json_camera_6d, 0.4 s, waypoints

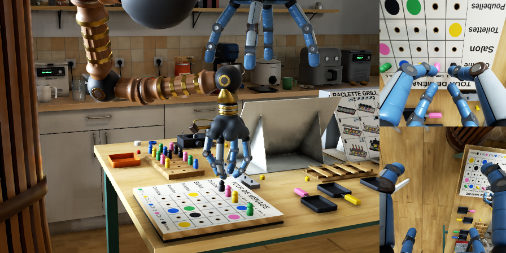R 148 -146 958, -1 97 23, 32 -21 92, 195, tips 0 -110 179, 109 0 179, 0 109 179, -109 0 179. L 114 136 1399, 0 97 23, -91 -9 41, 37, tips 0 28 179, 28 0 179, 0 -28 179, -28 0 179. Camera 551, 0 -97 -23
{"right": {"position": [0.148, -0.146, 0.958], "rotation": [-0.948, -0.077, 0.310, 0.319, -0.212, 0.924], "gripper": 0.195, "thumb": [0.000, -0.110, 0.179], "index": [0.109, 0.000, 0.179], "middle": [0.000, 0.109, 0.179], "ring": [-0.109, 0.000, 0.179]}, "left": {"position": [0.114, 0.136, 1.399], "rotation": [-0.424, 0.206, -0.882, -0.906, -0.093, 0.413], "gripper": 0.037, "thumb": [0.000, 0.028, 0.179], "index": [0.028, 0.000, 0.179], "middle": [0.000, -0.028, 0.179], "ring": [-0.028, 0.000, 0.179]}}

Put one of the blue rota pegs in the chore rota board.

{"right": {"position": [0.148, -0.146, 0.958], "rotation": [-0.948, -0.076, 0.308, 0.317, -0.212, 0.924], "gripper": 0.195, "thumb": [0.000, -0.110, 0.179], "index": [0.109, 0.000, 0.179], "middle": [0.000, 0.109, 0.179], "ring": [-0.109, 0.000, 0.179]}, "left": {"position": [0.066, 0.106, 1.534], "rotation": [-0.423, 0.202, -0.883, -0.906, -0.099, 0.411], "gripper": 0.037, "thumb": [0.000, 0.029, 0.179], "index": [0.029, 0.000, 0.179], "middle": [0.000, -0.028, 0.179], "ring": [-0.029, 0.000, 0.179]}}
